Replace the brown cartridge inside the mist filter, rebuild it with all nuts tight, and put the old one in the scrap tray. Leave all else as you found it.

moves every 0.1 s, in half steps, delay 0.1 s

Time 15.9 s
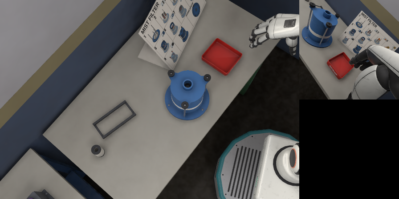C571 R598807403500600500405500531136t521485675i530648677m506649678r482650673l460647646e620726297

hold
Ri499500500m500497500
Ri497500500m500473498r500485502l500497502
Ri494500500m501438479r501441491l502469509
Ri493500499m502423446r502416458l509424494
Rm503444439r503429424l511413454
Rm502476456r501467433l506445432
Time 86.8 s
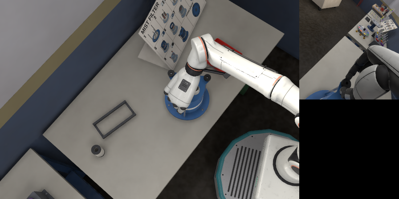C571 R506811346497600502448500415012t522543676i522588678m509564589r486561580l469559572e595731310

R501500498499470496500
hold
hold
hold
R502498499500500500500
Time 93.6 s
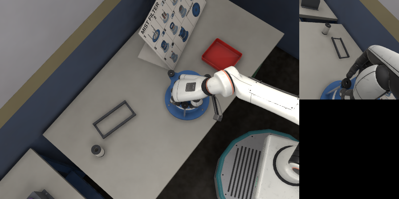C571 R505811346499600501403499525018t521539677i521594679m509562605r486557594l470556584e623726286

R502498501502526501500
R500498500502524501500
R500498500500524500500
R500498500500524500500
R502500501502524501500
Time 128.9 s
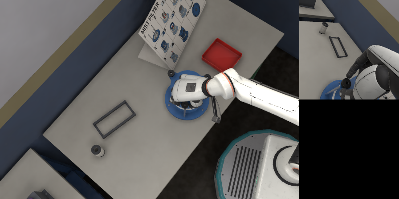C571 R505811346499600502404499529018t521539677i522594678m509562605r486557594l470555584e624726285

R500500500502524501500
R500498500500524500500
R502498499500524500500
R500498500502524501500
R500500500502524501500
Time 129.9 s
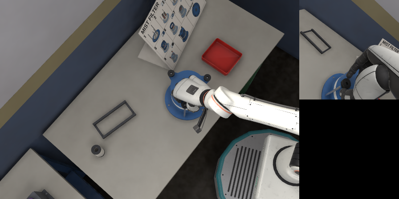C571 R505811346499600502428498570018t521539677i522594678m509562605r486557594l470555584e626726286

R502500501501524498500
R502498501500528500500
R500498500500534500500
R500500500500538500500
R500500500501538498500
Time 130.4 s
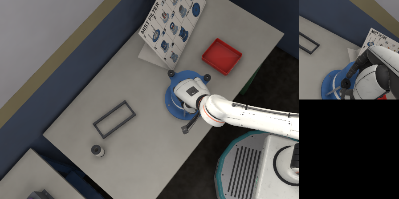C571 R505811347499600502452498588018t521539677i522594678m509562605r486557594l470555584e622726288

R500500500501538498500
R500500500500538500500
R502500499500538500500
R502500499499536498500
R500500500499536498500
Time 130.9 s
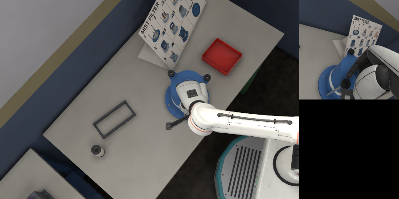C571 R505810347499600502487498599018t521539677i522594678m509562605r486557594l470555584e614726290

R500502500498536499500
R500502500498536499500
R502500499499538498500
R502500501499538498500
R500500500498536499500
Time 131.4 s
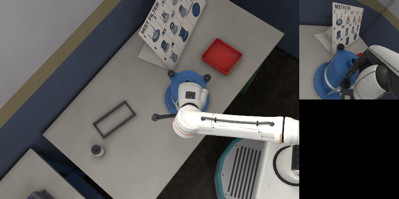C571 R505810347500600502523498597018t521539677i522594678m509562605r486557594l470555584e602727292

R500502500498532499500
R502500501501518498500
hold
hold
R504500499
hold
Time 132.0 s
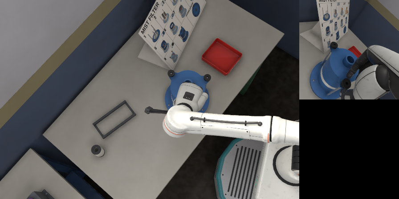C571 R505811347500600502537498593018t521539677i522594678m509562605r486557594l470555584e597728293

hold
hold
Rt500504500i499497500
Rt500505500
Rt500505500i500496500
Rt500505500i500495500
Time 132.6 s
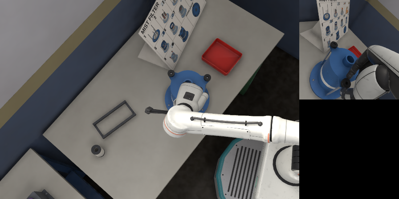C571 R505811347501600502537498593013t521543677i521592678m509562605r486557594l470555584e597728293

Rt500500499
Rt500502499i500499500
Rt501505499i501496499m500500499r500500499
Rt501510498i501493498m500500496r500500496l500501497
Rt501512497i501491497m500499495l501500496
Rm500500495r500500496l501501496
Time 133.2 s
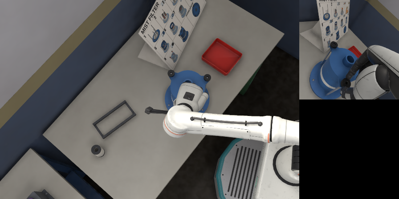C571 R505811347501600502537498593010t521544677i522589678m509562602r486557591l470556582e597728293

Ri501491497m500500495r500500496l501501496
Ri501491498m500500495r500500496
Rm500500496r500501496l500501497
Rm500500496r500501496l500501497
Rm500500496r500501496l500501497
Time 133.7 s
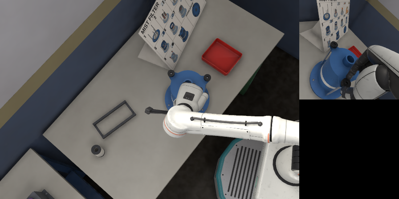C571 R505811347501600502537498593010t521545676i522590678m509562595r486558585l470557577e597728293

hold
Rm500501496r499501497l500501497
hold
hold
Rm500501499r500502498l500501499
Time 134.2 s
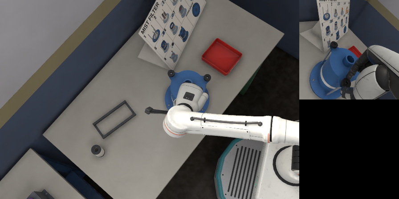C571 R505811347501600502537498593011t521545676i522590678m509563590r486560580l469559572e597728293

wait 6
R502498501500496500500
R502498501500482500500
R502498501500468500500
R504498501500462500500
R504498501500462500500
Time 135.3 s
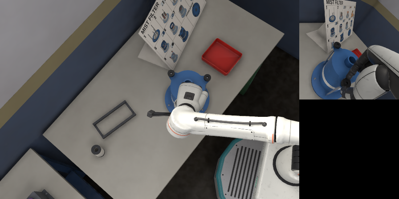C571 R505811347501600502521498598011t521545676i522590678m509564589r486560579l469560572e603727292

R504496501499464502500
R504496501499464502500
R504498501500464500500
R502496501502464501500
R502496499501462502500
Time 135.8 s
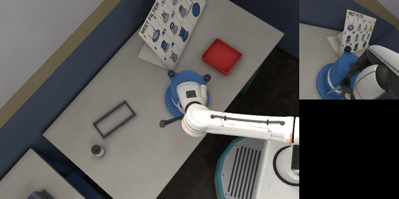C571 R505811347501600502486498599011t522545676i522590678m509564589r486560579l469560572e614726290

R502496501499462502500
R502496501499464502500
R502496501499464502500
R502496501500466500500
R502496501502470501500
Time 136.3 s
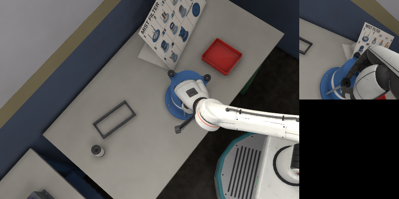C571 R505811347501600502452498588011t522545676i522590678m509564589r486560579l469560572e622726288

R502496501501472502500
R502496501499472502500
R502496501499472502500
R502496501499472502500
R502496501500474500500
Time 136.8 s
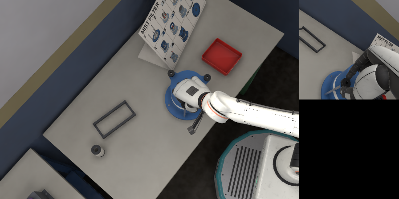C571 R505811346500600503430498571011t522545676i521590678m509564589r486560579l469560572e626726285

R502496501500472500500
R502496501499472502500
R502496501499474502500
R502496501498476499500
R502498501498474499500t499510498i502490497r500501500
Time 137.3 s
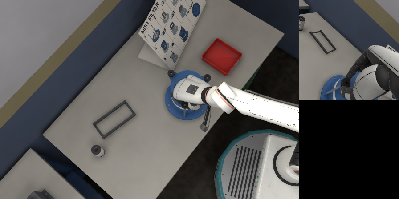C571 R505810346500600503414498551011t522545676i521590678m509564589r486560579l469560572e626726285

R502498501500474500500
R502496501500474500500
R502498501500474500500
R502498501498474501500
R502496501498476501500
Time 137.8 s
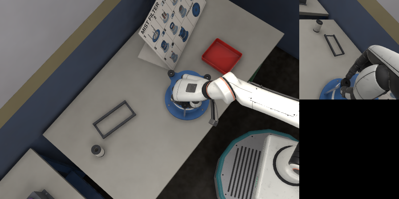C571 R506811346499600504404498528011t521545677i522590678m509564589r486561580l469560572e623726285

R502498501500472500500
R502498501500464500500
R502498501498460499500
R502498501498458499500
R502498501498456499500
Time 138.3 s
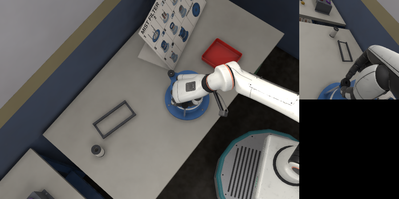C571 R506810347498600503400499495011t521545677i522590678m509564589r486561580l469560572e618726289

R502498501499456498500
R502498501499460498500
R502500499498462499500
R502500499498462499500
R502498501499460498500
